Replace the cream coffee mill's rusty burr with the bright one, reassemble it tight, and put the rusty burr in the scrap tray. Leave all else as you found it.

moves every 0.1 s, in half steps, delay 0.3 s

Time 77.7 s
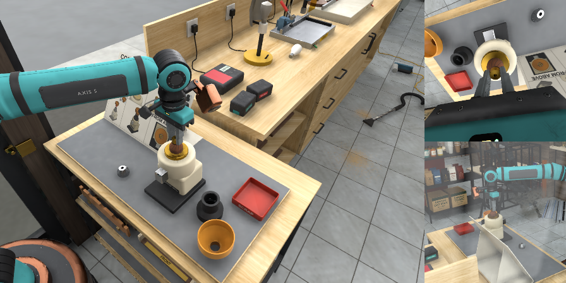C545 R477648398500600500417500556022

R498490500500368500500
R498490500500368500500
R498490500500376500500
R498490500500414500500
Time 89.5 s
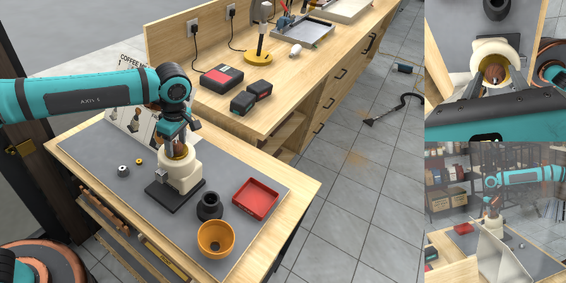C545 R477656398500600500452500412053

hold
R496482500
R496464500
R496436500500504498500
R498420498500506498500
R502424498500506500500
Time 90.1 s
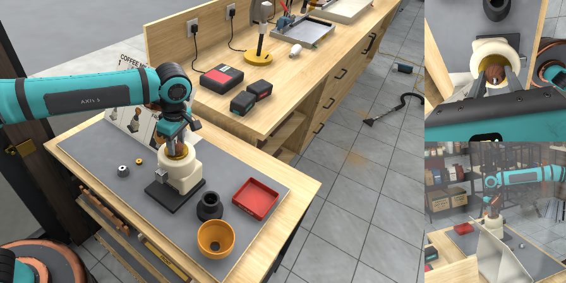C545 R477656398500600500452500412041

R508444497500504500500
R529474493500504500500
R550496488500506500500
R579518481500508500500
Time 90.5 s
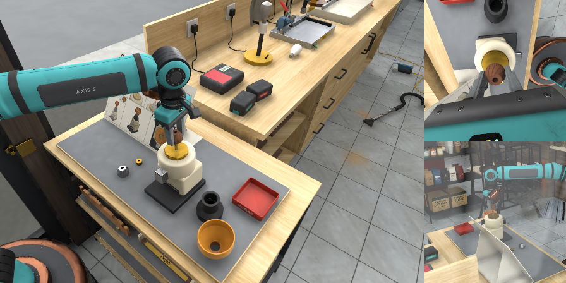C545 R477644398500600500450500413041

R597536477500512500500
R605546476500512500500
R608552474500514498500
R605554476500514498500
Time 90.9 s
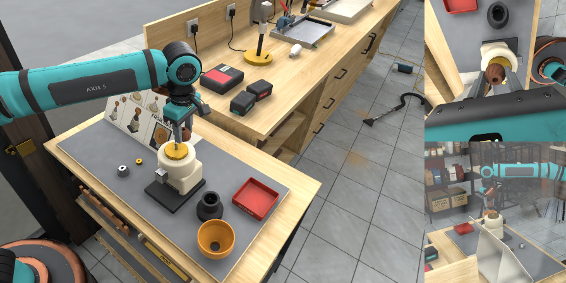C545 R486642396500600500447500415041

R606558474500514498500
R603562476500514498500
R601568475498514498500
R597570477498514500500
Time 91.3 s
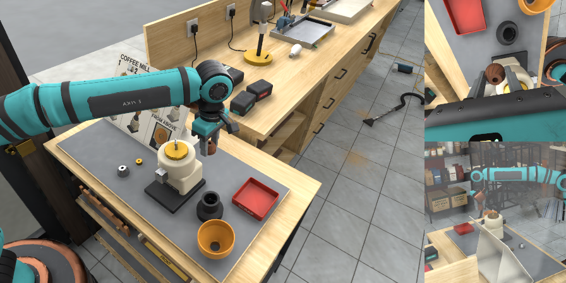C545 R505652392500600500440500420041

R595574479500514500500
R589580478500512500500
R583584481500512498500
R566584483500510498500
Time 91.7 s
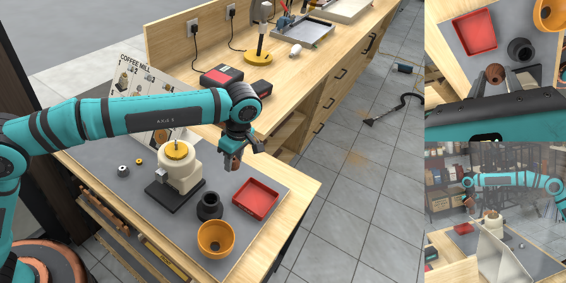C545 R524664387500600500433500425041

R552578488500508498500
R529562491
R515542496500502498500
R502522498
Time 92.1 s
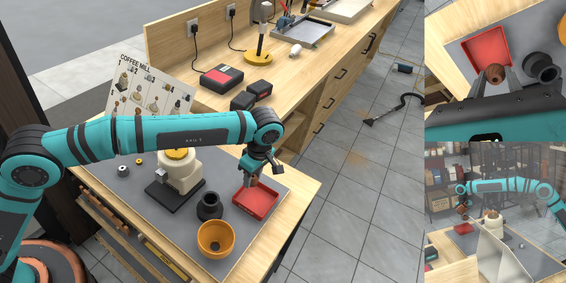C545 R539679384500600500428500431041

R498508500
R498502500
hold
hold
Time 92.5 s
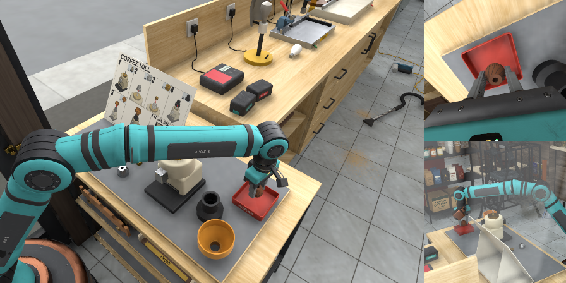C545 R544689383500600500426500432041

hold
R496514500
R496532500
R498546500
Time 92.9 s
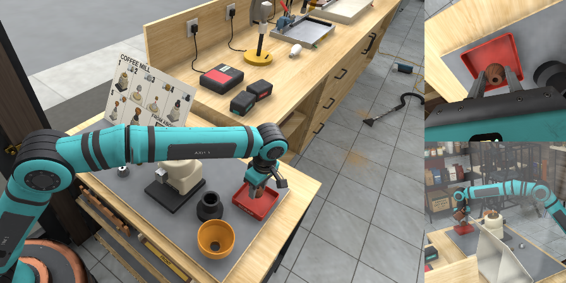C545 R544690383500600500426500432041

R498544500
R498534500
R496520500
R498508500
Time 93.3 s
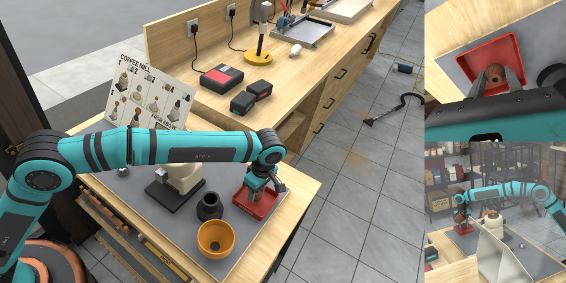C545 R544696383500600500426500432041

hold
hold
R498498498500500500517
hold
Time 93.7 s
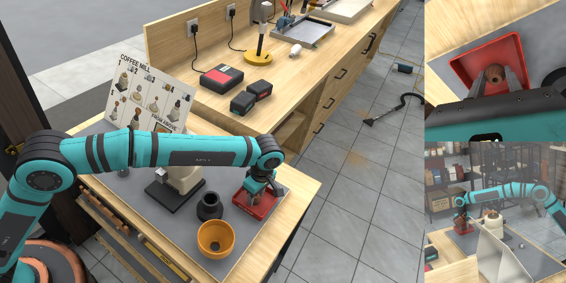C545 R543701383500600500426500432041

hold
hold
R498494500
R498478500
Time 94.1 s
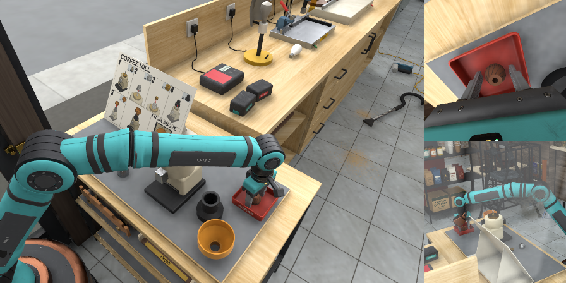C545 R544701383500600500426500432058

R496454500
R496418500
R492390501
R484372502
R471368505
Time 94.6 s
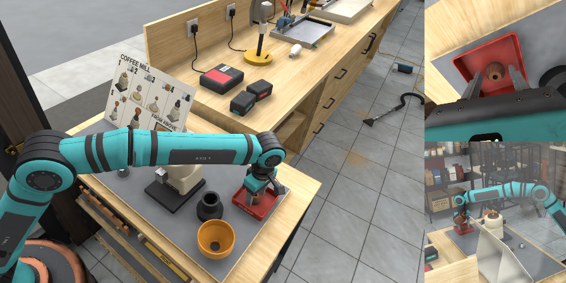C545 R543696383500600500426500432058

R453370509
R438378513
R422386515
R409396518
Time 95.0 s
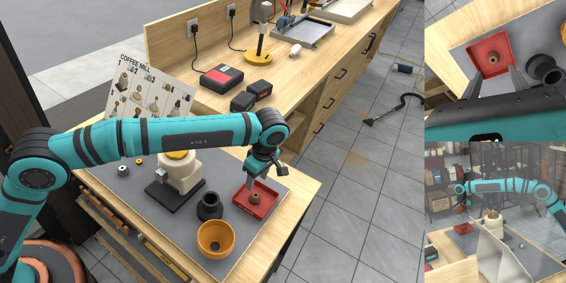C545 R540675384500600500426500432058

R397406520
R391416524
R382428525
R378438524
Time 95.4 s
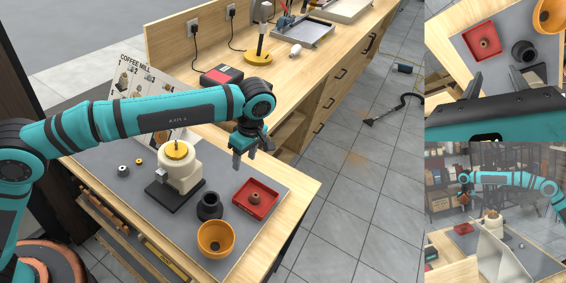C545 R527656387500600500426500432058

R372450526
R370458525
R368470527
R366478527
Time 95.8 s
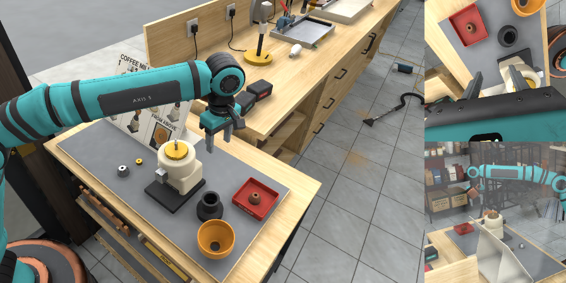C545 R507644391500600500426500432058

R364488529
R364498529
R366512529
R368522527
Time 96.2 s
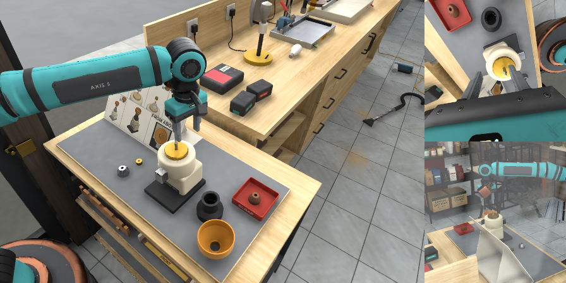C545 R483639396501600500426500432058

R372536526
R374548526
R382564525
R391576522
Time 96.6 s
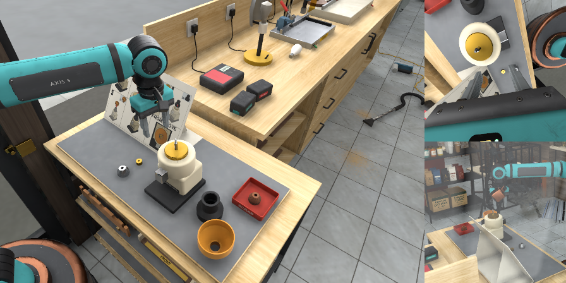C545 R463641401501600500426500432058

R403590519
R414600516
R430612514
R445618510
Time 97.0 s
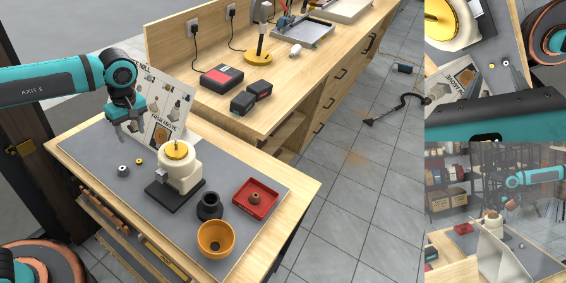C545 R440654406500600500426500432058

R461616508
R473608503
R484586502
R492560501
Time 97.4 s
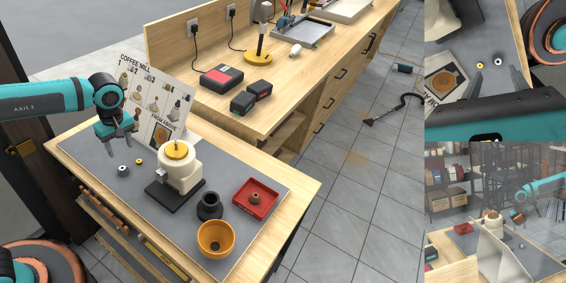C545 R428674409500600500426500432058

R496532500
R498516498
hold
R498500500
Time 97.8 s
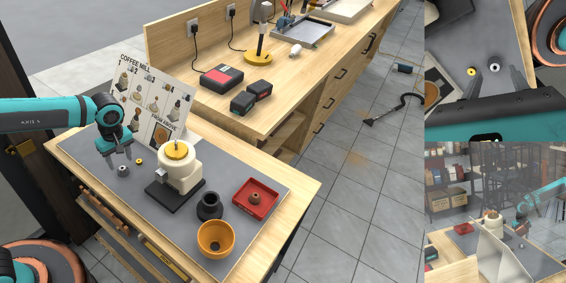C545 R426689409500600500426500432058

hold
R498498500
hold
hold
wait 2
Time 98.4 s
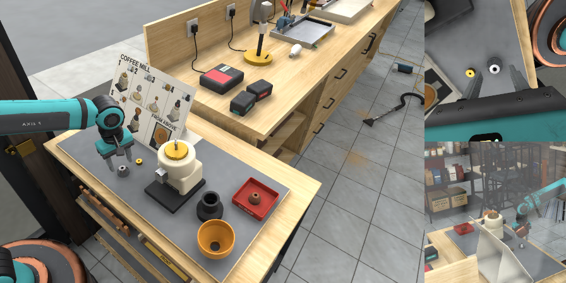C545 R426691409500600500426500432058

R500498498
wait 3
R498512500
R500526502
R500542502
R498546500
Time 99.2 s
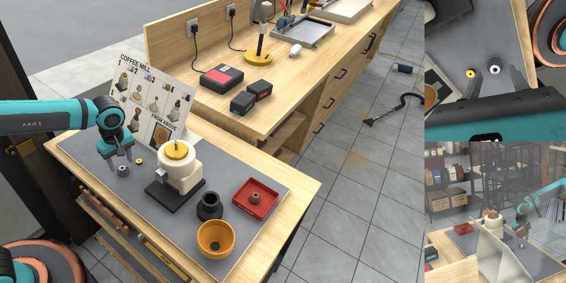C545 R426691409500600500426500432058

R498540498
R498528498
R498518500
R498508500
